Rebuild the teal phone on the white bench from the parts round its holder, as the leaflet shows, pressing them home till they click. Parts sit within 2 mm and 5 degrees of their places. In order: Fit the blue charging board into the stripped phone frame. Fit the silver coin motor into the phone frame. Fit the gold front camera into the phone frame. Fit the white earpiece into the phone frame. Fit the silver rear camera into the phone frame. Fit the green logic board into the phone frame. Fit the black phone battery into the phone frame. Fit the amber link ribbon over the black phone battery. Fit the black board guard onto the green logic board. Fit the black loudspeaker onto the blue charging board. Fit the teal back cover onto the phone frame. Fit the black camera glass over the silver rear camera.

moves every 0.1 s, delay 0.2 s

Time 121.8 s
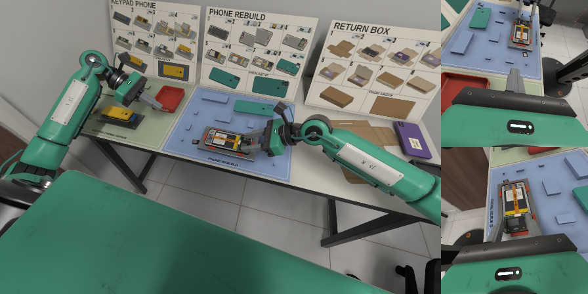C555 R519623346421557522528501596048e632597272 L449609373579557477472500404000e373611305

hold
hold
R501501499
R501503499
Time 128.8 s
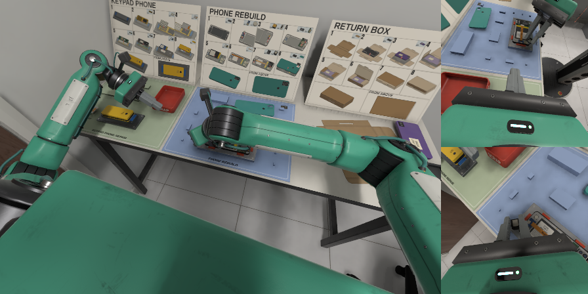C555 R482619352464577553584501555019e593587305 L449609373579557477472500404000e374611305

R505498497500518500500
R506498497500519500500
R506498497500519500500e483501504
R506498497500518500500e485493507
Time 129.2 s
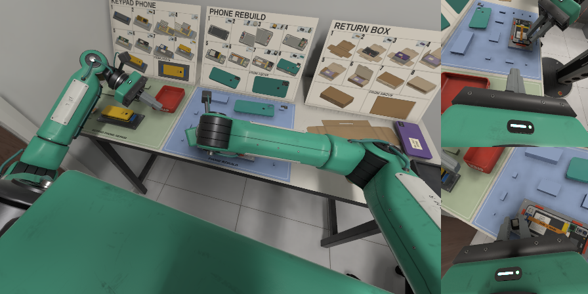C555 R485618352480576561596501530019e587591306 L449609373579557477472500404000e374611305

R506498497500518500500e485486509
R506499497500519500500e485482510
R506499497500519500500e484481510
R507501497500518500500e484484508
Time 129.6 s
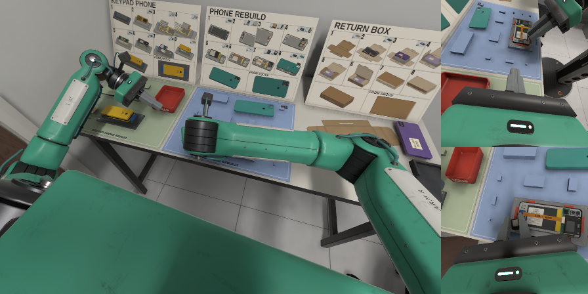C555 R487618351498576564600501502019e581588309 L449609373579557477472500404000e374611305

R507502499500517500500e486485507
R505507502500512500500e490485506
R504511505500506500500e496487504
R502508503e498492502
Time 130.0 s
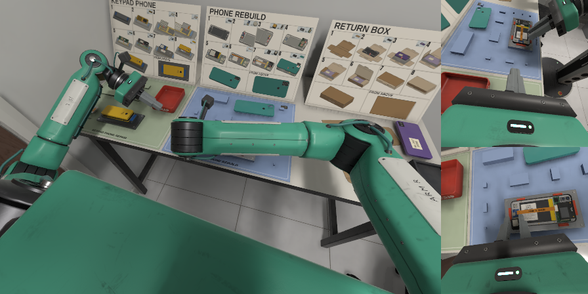C555 R490619351515576563597501476019e575581312 L449609373579557477472500404000e374611305

Re499496501
hold
R501499499500500500500
hold
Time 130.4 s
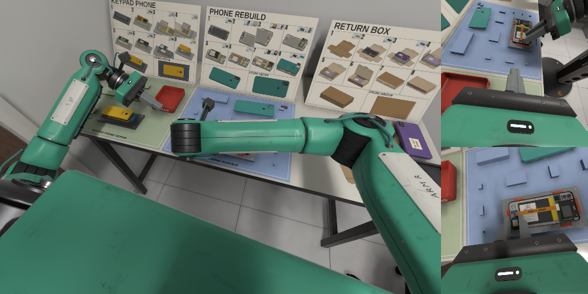C555 R490622352517576562596501473019e574577313 L449609373579557477472500404000e374611305

hold
R500502500e498497501
R501505501499500500500e497493502
R501506502499500499500e498492502
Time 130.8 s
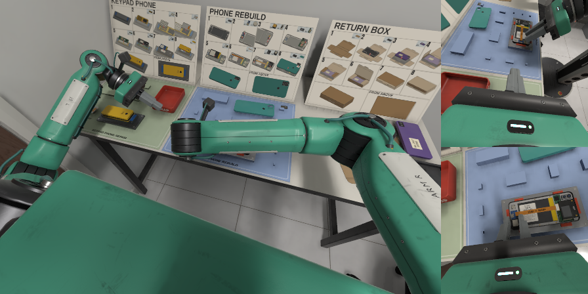C555 R491622352517576562596501473019e574577313 L449609373579557477472500404000e374611305

R502506502e497492502
hold
R501500500500501500515
R501499500500501500503
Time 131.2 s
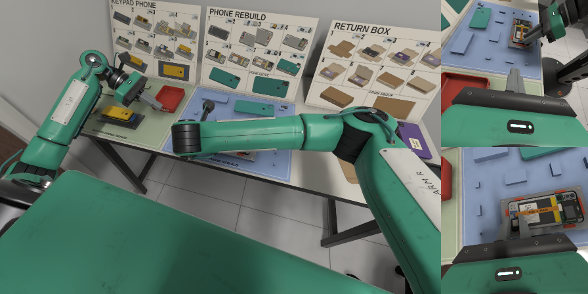C555 R491625353518577562596500473019e573574314 L449609373579557477472500404000e374611305

hold
R501499499500500500497
hold
hold
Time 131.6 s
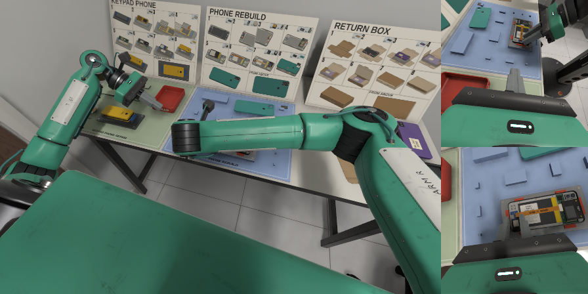C555 R491625354518577561596500472022e573573314 L449609373579557477472500404000e374611305

R500499499500500500497
hold
R501499498500500500497
hold
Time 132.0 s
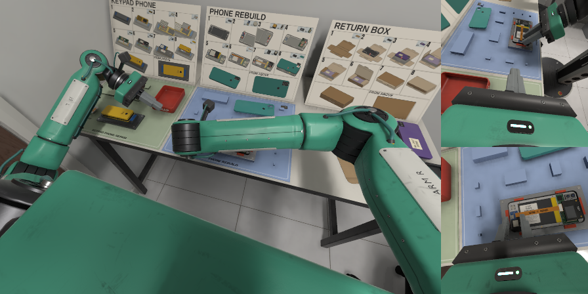C555 R491625354518577561596500472024e573573314 L449609373579557477472500404000e374611305

R502499499
hold
hold
R501496497
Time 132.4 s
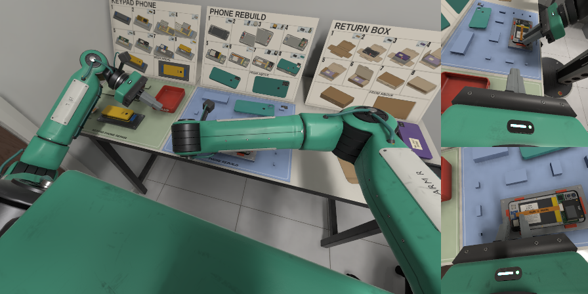C555 R491625354518577561596500472022e573573314 L449609373579557477472500404000e374611305

R500493495
R499494496
hold
hold
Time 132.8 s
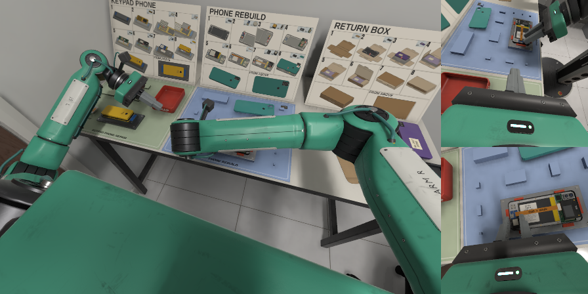C555 R491624353518577561596500472021e573573314 L449609373579557477472500404000e374611305

R501499499500500500479
hold
hold
hold
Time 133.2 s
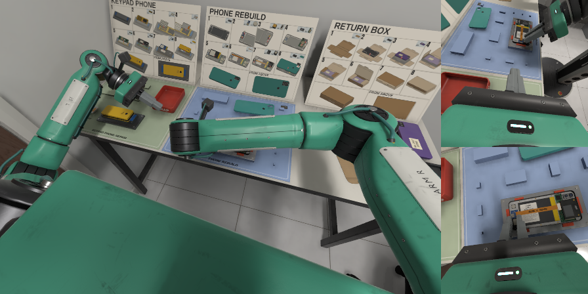C555 R490624353518577561596500472000e573573315 L449609373579557477472500404000e374611305

R500500499
R500501499
R500502499
R501502499
R501502498
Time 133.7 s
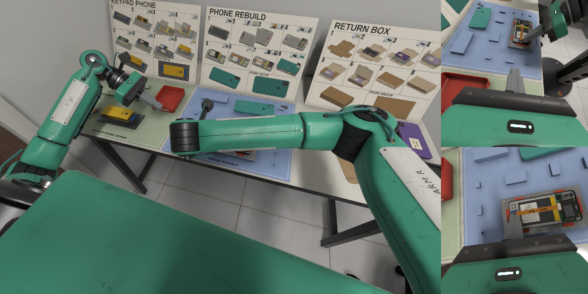C555 R490624353518577561596500472000e573573315 L449609373579557477472500404000e374611305

R501501498
R501500499
R502500499
hold
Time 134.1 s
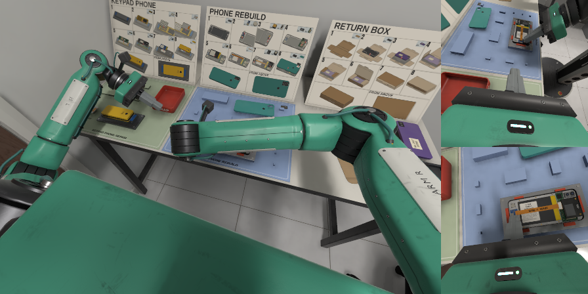C555 R490625353518577561596500472000e573574314 L449609373579557477472500404000e374611305

hold
R502501499
hold
R501501500500500500500
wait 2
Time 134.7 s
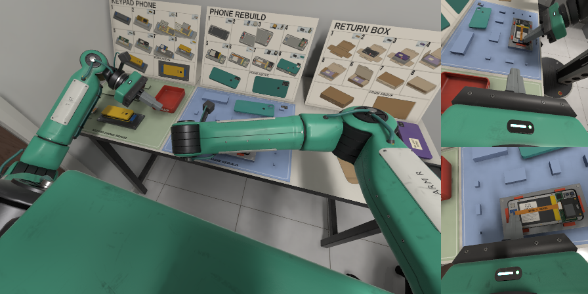C555 R491625353518577561596500472000e573574314 L449609373579557477472500404000e374611305

R502492501499499500500
R504484503499497500500
R510483508497491500500
R515488512494485500540
R518492516492483500540
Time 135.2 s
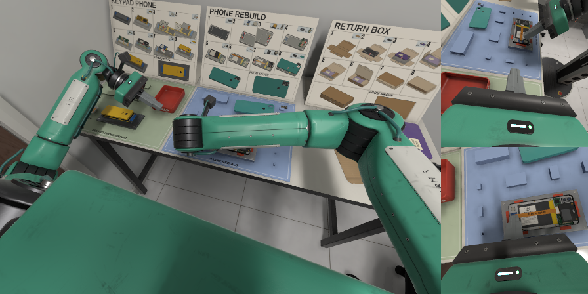C555 R492621354516578561597500476000e575572314 L449609373579557477472500404000e374611305

R518495516492482500540
R518496516494482501540
R518496516495482501540
R518496517496482500529
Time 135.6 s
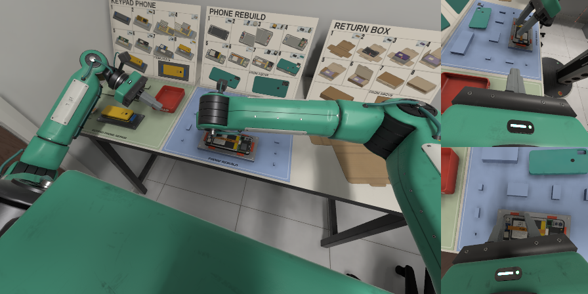C555 R499619361501584554600498501054e587567312 L449609373579557477472500404000e374611305

R518496517497481500500
R519498516498481501500
R520498516500481501500
R520498516501481501500
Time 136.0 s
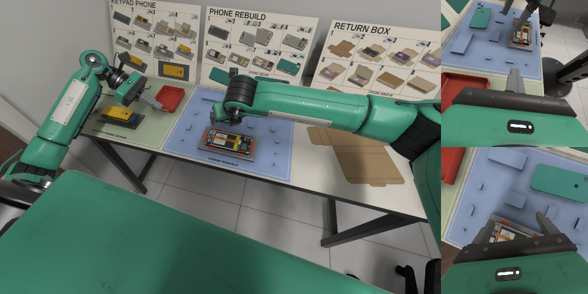C555 R507617368486587547596500529094e599565309 L449609373579557477472500404000e374611305

R519498517502481501500
R519499516502481502500
R519499516503481503500
R520500515503482504500
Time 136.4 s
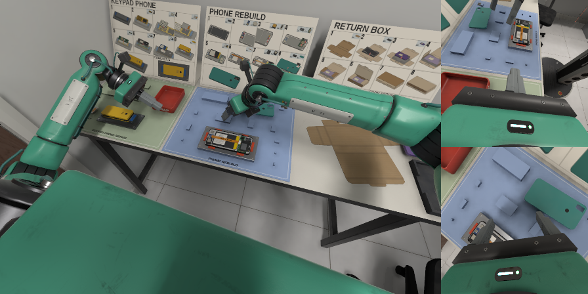C555 R515617376472586542584501555094e608565304 L449609373579557477472500404000e374611305

R520500515503482506500
R519500515503482508500
R518501514503483509500
R517501513504484510500
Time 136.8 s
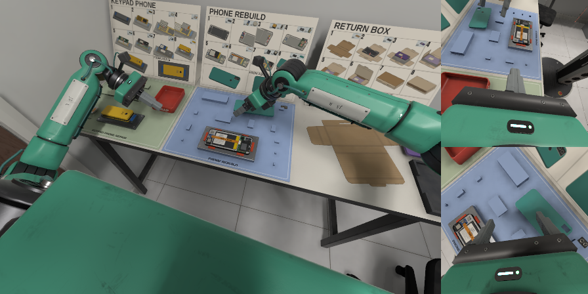C555 R522617382457583536568503573094e614569300 L449609373579557477472500404000e374611305

R517502513504485511500
R518502512503485511500
R516502512503485512500
R515504513503486513500
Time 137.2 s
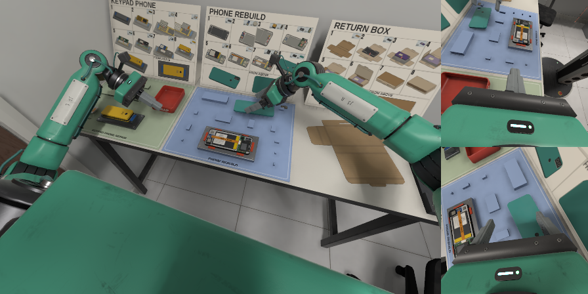C555 R529618389438573528548508587094e616578296 L449609373579557477472500404000e373611305

R512508512502487512500
R505512508502491508500
R497515504501495504500
R496510501
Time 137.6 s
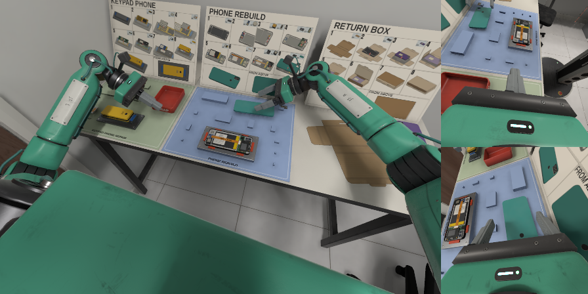C555 R536621395420558514525512596094e608586298 L449609373579557477472500404000e373611305

hold
hold
hold
hold
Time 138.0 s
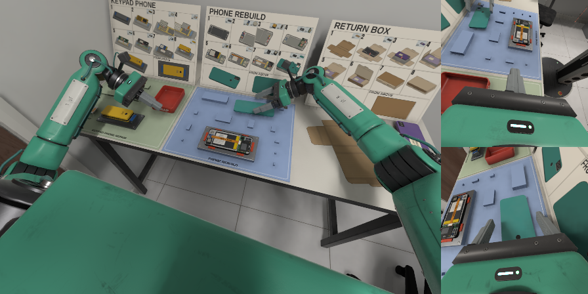C555 R535625396418556512522512597094e604589300 L449609373579557477472500404000e374611305

R499502499501500501497
R497506499501499501497
R496508499501499501500
R496507499501499501497
R498504499
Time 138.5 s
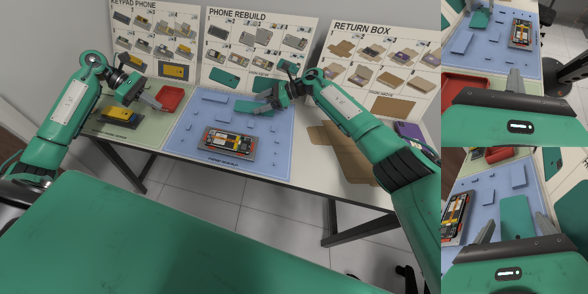C555 R534626396418555512521511597091e603590300 L449609373579557477472500404000e373611305

R500501499500499500497
R500499499500500500500
hold
R501499498
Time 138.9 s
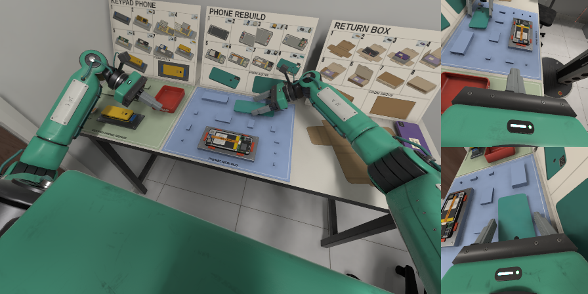C555 R533628397417555511520511597085e601591300 L449609373579557477472500404000e373611305

R501499498500500500497
R501499498500500500497
R500499499500500500497
hold
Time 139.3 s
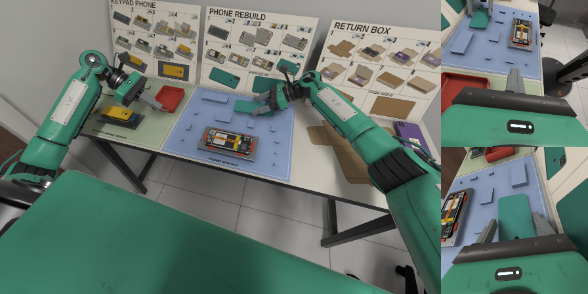C555 R533628397417555511520511597082e601591300 L449609373579557477472500404000e373611305

R500498499501500500497
hold
R501499498500500500497
hold
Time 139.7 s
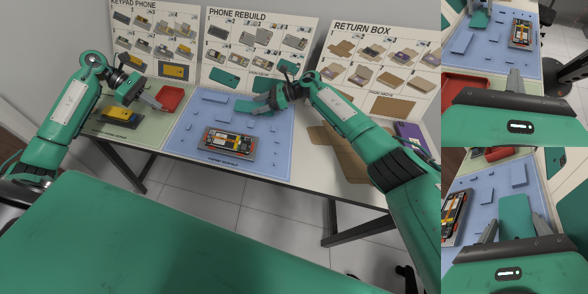C555 R533628397417555511520510597077e601591300 L449609373579557477472500404000e374611305

R500499499500500500497
R500499499500500500497
R501499498500500500497
R501498498500500500497
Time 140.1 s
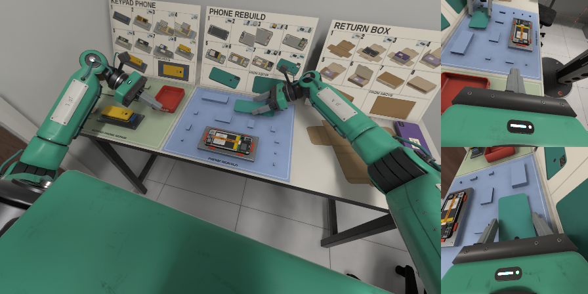C555 R533629397417555511520511597076e601591300 L449609373579557477472500404000e373611305

R501498499500500500497
R500499499500500500497
R500498498500500500497
R500491498501500500497
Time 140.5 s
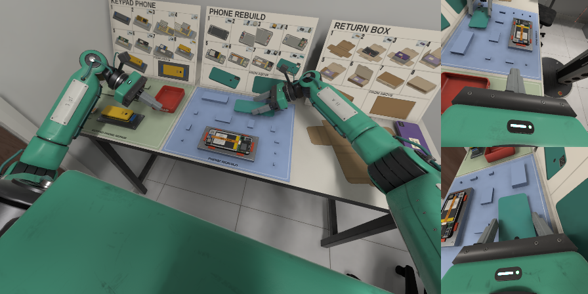C555 R533628397417555511520511597076e601591300 L449609373579557477472500404000e373611305

R500482497501500500497
R496475489501500500497
R490473478501501500500
R484478464502502500500
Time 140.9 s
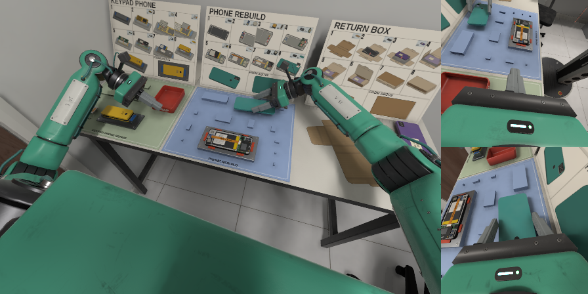C555 R533625396417555512520510597076e603590300 L449609373579557477472500404000e373611305

R479485454503502500500
R477491450503502500497
R476494450503502500497
R475498449503501500497
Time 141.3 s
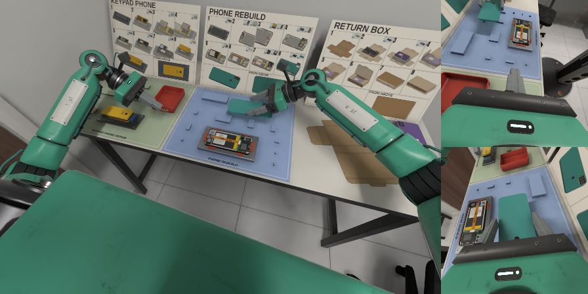C555 R525616380418555516524506597076e615590292 L449609373579557477472500404000e373611305

R476501450503501499497
R477504454502502499500e512499489
R479507461502502500497e508500492
R484511476501500500497
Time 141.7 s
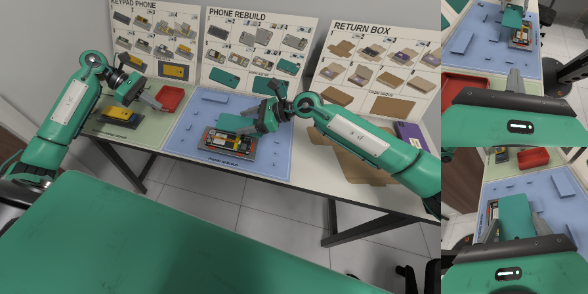C555 R514616359420556521527502596076e624591284 L449609373579557477472500404000e373611305

R490513490501500500497
R495508497
R498503499500500500500
R500499499
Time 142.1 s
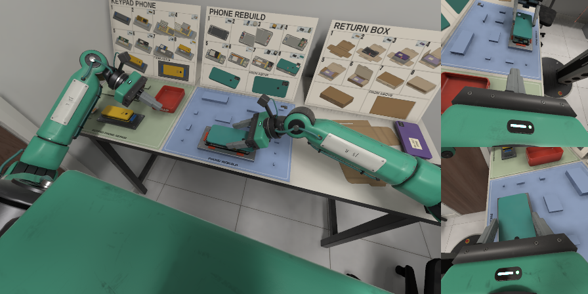C555 R508620351420556523528500596076e626592282 L449609373579557477472500404000e374611305

hold
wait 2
R498503500
R495507501
R495508500
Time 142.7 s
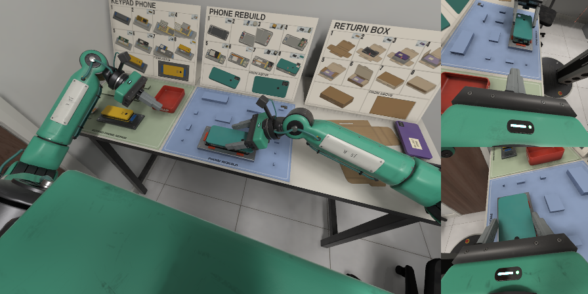C555 R508621351420556523528500596076e626592282 L449609373579557477472500404000e374611305

R497507500
R499505499
R500504499
hold
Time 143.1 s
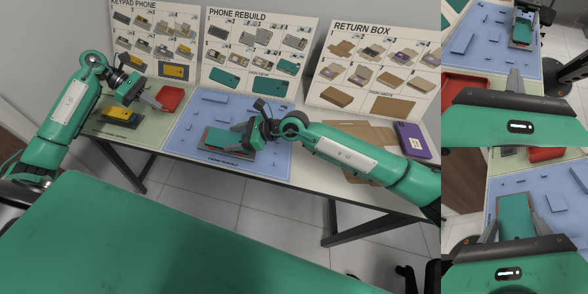C555 R506624351420556523528500596076e624594283 L449609373579557477472500404000e374611305

hold
hold
hold
R501500499500500500514
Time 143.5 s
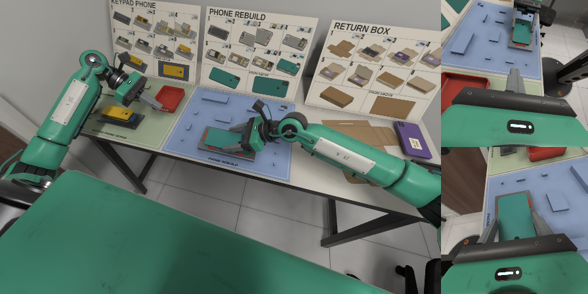C555 R506625351420556523528501596076e623595282 L449609373579557477472500404000e374611305

R501500499500500500510
hold
R501499498
hold
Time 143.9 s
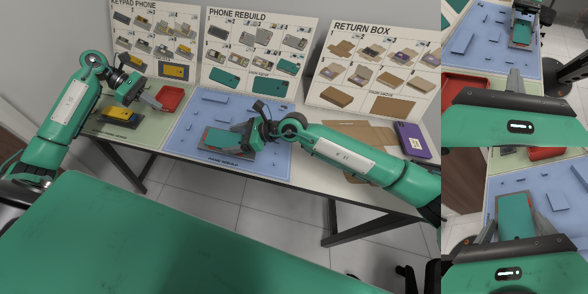C555 R506626351420556523528501596089e623595282 L449609373579557477472500404000e374611305

hold
hold
R501490500
R503482501500502500500
R511481507499508499500
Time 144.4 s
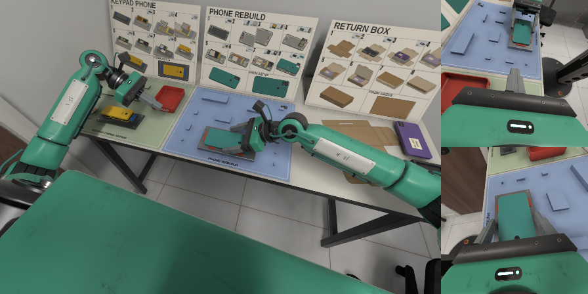C555 R506626351420556523528501596086e624595282 L449609373579557477472500404000e374611305

R520485514499514499500
R524489518499517499500
R526493519498518499460
R526494519498518499460
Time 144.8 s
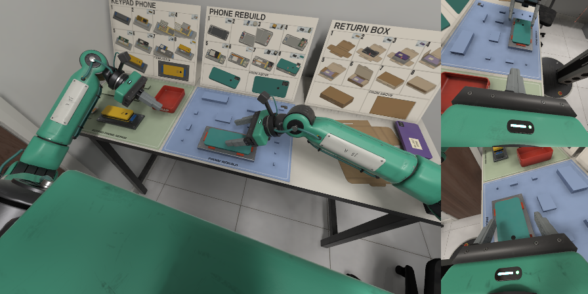C555 R509620354423557528535501593086e627590282 L449609373579557477472500404000e374611305

R526495518498518499460
R526495518498519499500
R526496519499519499500
R526496519499519499500e500502499
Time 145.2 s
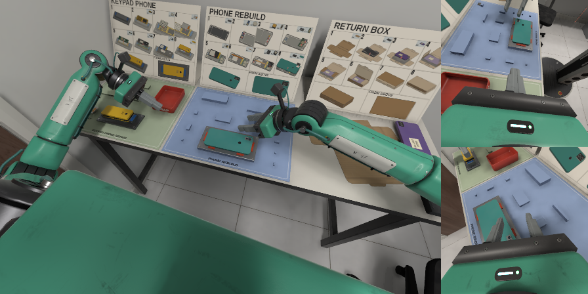C555 R521617363435559548562503579043e630588280 L449609373579557477472500404000e373611305

R526497519498519499500e500501500
R526498518498518499500
R526499518498518499500
R527500518498518498500
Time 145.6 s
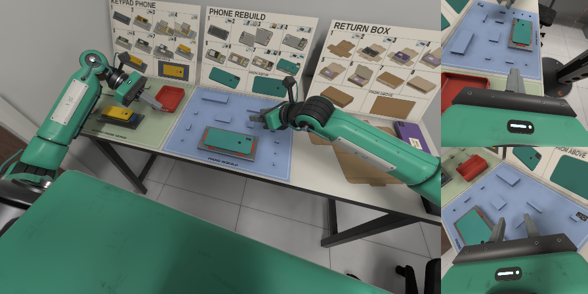C555 R531615371450561561579504561042e630589279 L449609373579557477472500404000e373611305

R526501518498519498500
R526502518499519499500
R526503518499518499500
R527503518498518499500
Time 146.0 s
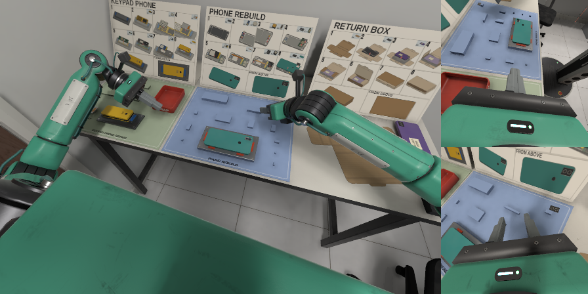C555 R544616380471565571594504534042e628591280 L449609373579557477472500404000e373611305

R526503518498518498500e490499511
R526504517498519498500e489498512
R525504517498518499500
R524509517499516499500
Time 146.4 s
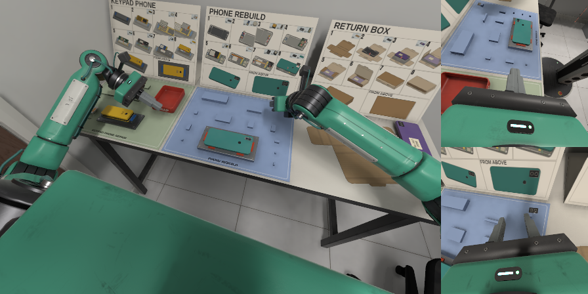C555 R554617388489567574599503511042e624592283 L449609373579557477472500404000e373611305

R520514516499513499500
R512516512499508499500
R505515508
R502509503
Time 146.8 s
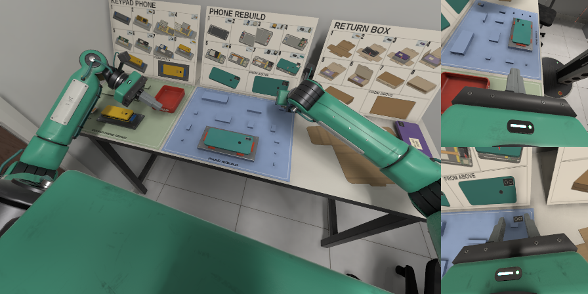C555 R565622396511569571599501484042e619593287 L449609373579557477472500404000e373611305

hold
hold
hold
hold
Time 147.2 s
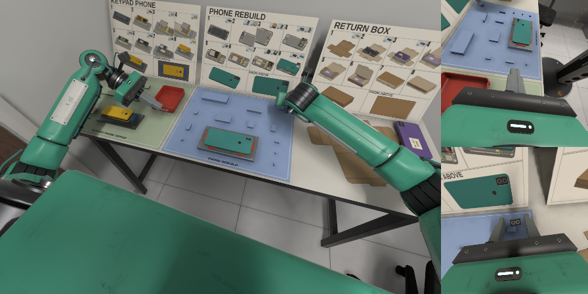C555 R566626399513569571598501481042e617595288 L449609373579557477472500404000e373611305

R500502500500500500497
R501505501500500500496
R501506502499500500500
R501505503499500500497
R501505503499500500500
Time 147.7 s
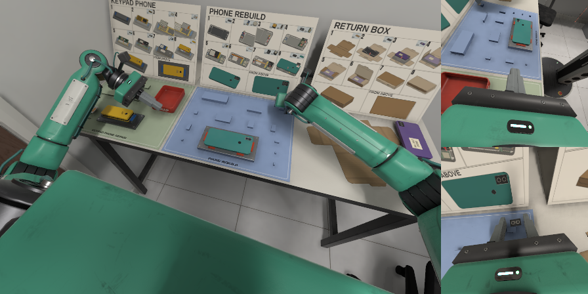C555 R566628400513570571598500481038e617595288 L449609373579557477472500404000e373611305

R501505502
hold
R501500499
R501500499500500500497
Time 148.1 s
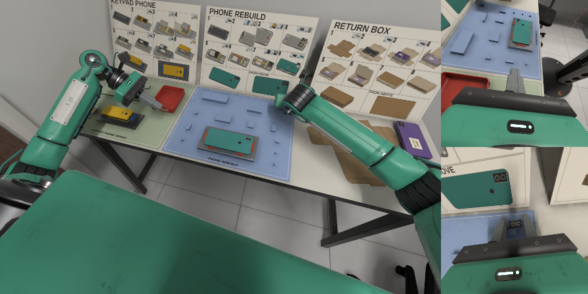C555 R566630401513571570598500481035e616596289 L449609373579557477472500404000e373611305

hold
R501500499500500500497
hold
R501500499500500500497
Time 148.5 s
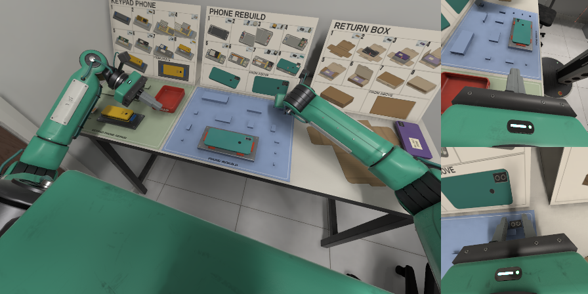C555 R566630401513571570598500481032e616596289 L449609373579557477472500404000e374611305

hold
R501500499499500500497
hold
hold
